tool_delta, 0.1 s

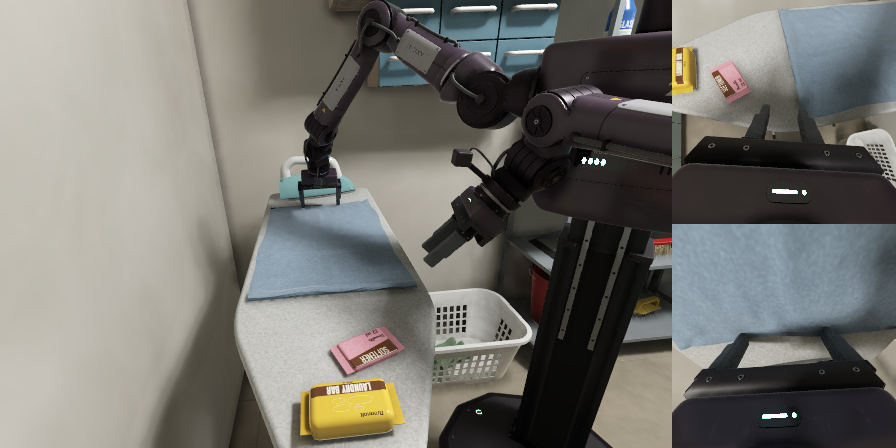R -68 374 1074, -3 94 35, -100 0 -9, 106. L 152 279 519, -66 74 12, 18 0 98, 40. Camera 1269, -2 39 92, 100 4 0

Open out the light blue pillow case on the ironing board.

R474500511500498500500 L500500500
